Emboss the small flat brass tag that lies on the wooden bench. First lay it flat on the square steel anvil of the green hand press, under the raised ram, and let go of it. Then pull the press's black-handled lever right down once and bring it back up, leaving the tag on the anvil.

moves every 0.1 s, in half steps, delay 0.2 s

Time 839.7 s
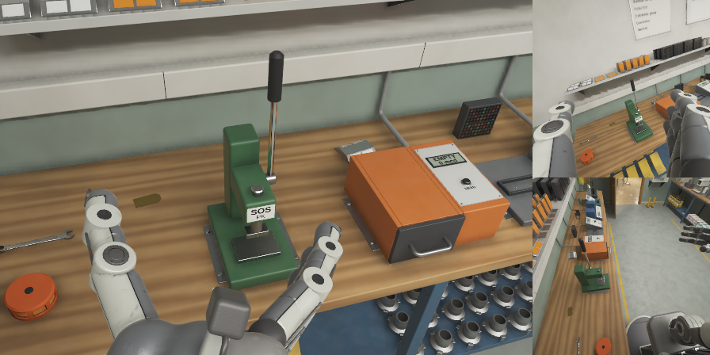C541 R496577321501507600595530497152t500408676i530590678m500590678r470590678e404565289

hold
Ri500503499r500503499
Ri500513494r500513494
Ri500520490r500520490
Ri500528482r500528482
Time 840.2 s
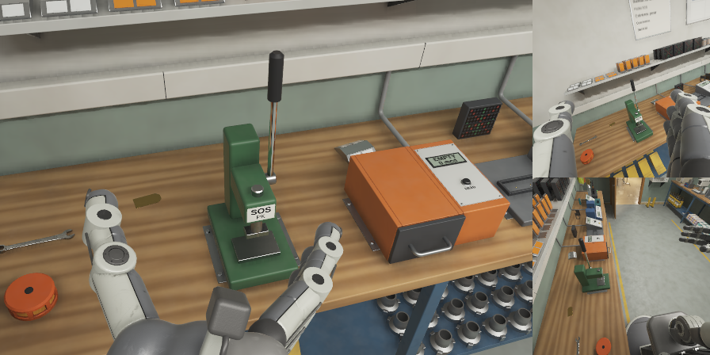C541 R496577321501507600595530497152t500408676i530592678m500590678r470592678e404565289

Ri500522485r500522485
Ri500515489r500515489
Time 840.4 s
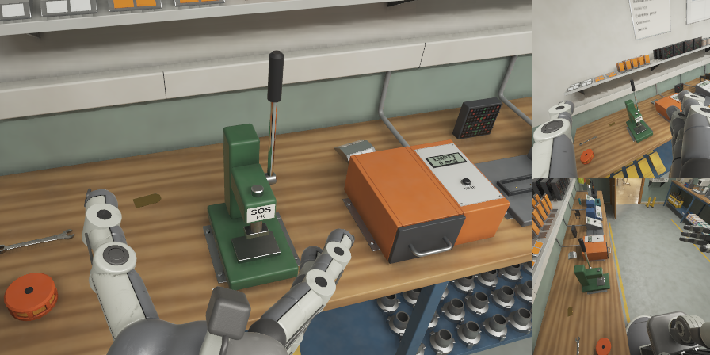C541 R496577321501507600595530497152t500408676i530605672m500590678r470605672e404565289

Ri500508494r500508494
hold
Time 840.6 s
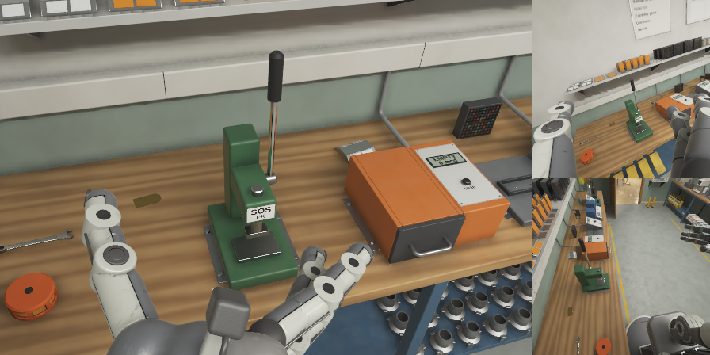C541 R496577321501507600595530497152t500407676i530620661m500590678r470620661e404565289

Rt500501500m500499500
R495506509499496497500t500509500m500491500
R490516524496492494500t500512500m500488500
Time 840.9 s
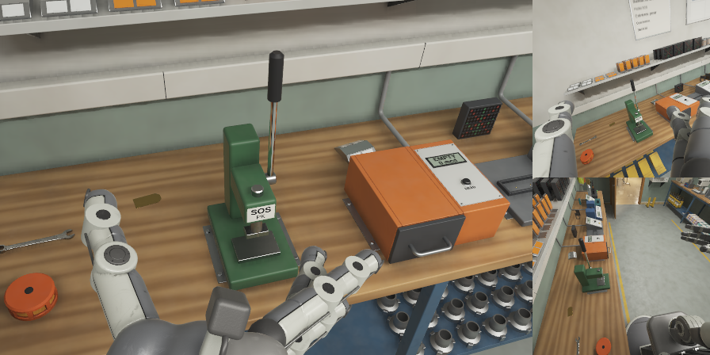C541 R496577321501507600595530497152t500407676i530624657m500590678r470624657e404565289

R483530547495484488500t500511500m500489500
R476544566493476483500t500509499m500490499
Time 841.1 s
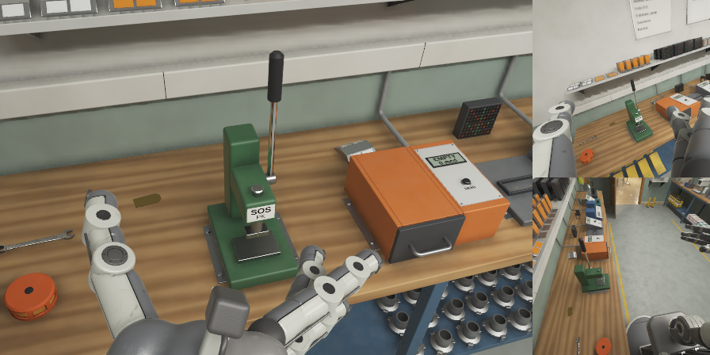C541 R495578321500507600596529498152t500410676i530625657m500588679r470625657e404565289

R472552578492472480500t500508499m500489499
R470554581492472480500t500507500m500489500
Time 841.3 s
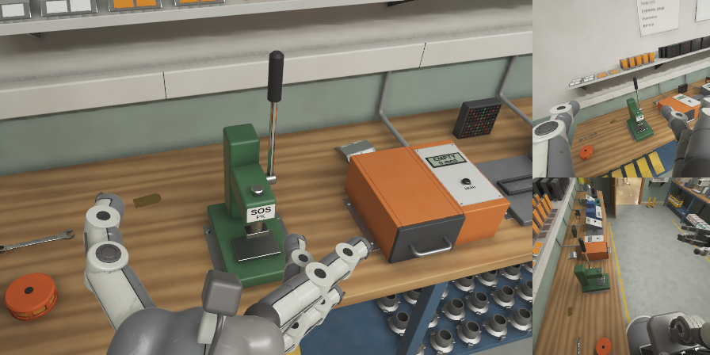C541 R493581326495509599597525503137t500418676i530625657m500578679r470625657e404565288

R467554584491472478500t500507500m500488500
R467554584491470478500t500507500m500487500
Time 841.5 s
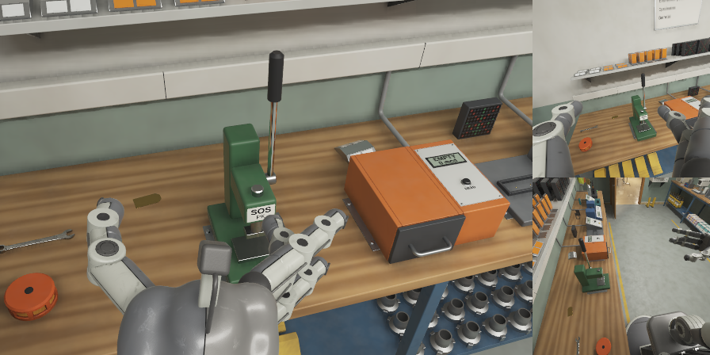C541 R490587335485513598598518512126t500423676i530625657m500572678r470625657e405565288

R467554582490470479500t500508500m500488500
R467556582490472479500t500508500m500488500
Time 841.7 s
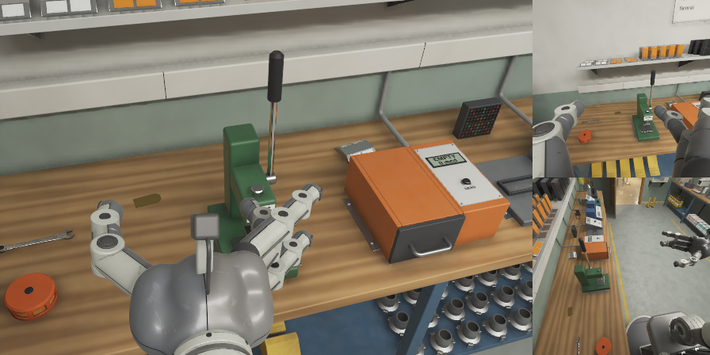C541 R486593344476517596597510523116t500426676i530625657m500566678r470625657e406564288

R467554584491472478500t500508499m500488498
R467554584491472478500t500509500m500488494
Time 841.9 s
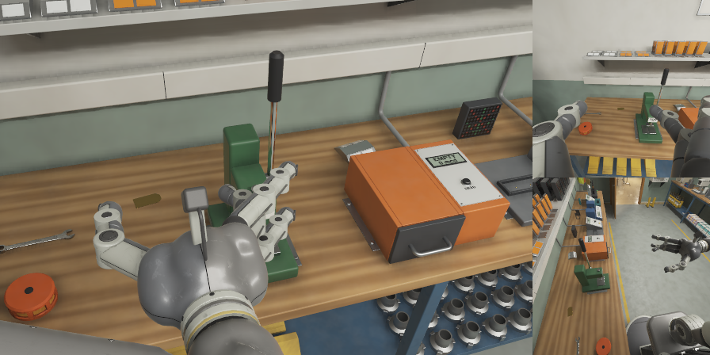C541 R482599353466523591594503534104t500431676i530625657m500557678r470625657e409564288

R468556585491472478500t500509499m500493496
R468556585491472478500t500510500m500495494
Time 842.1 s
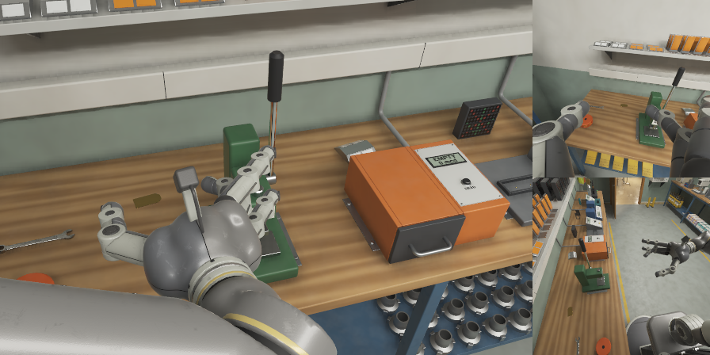C541 R478605362459528586590496544093t500435676i530625657m500551678r470625657e412563289

R467554584494470477500t500510500
R468554585495470475500t500510499
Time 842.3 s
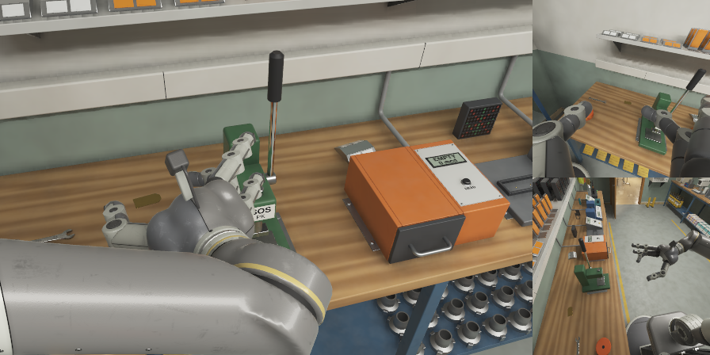C541 R474612371452535580583491554081t500439676i530625657m500543674r470625657e416563291

R469556583496470473500t500512492
R469558583497470474500t500503500i500499501m500495499r500499501
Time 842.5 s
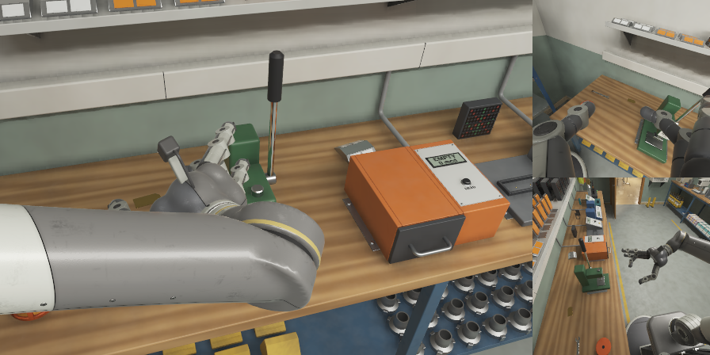C541 R470618381446541573575485564073t500445676i530625657m500541671r470625657e420563294

R469558583498470472500t500510500i500496504m500484496r500496504
R471560584499468470500t500503496i500499500m500499500r500499500
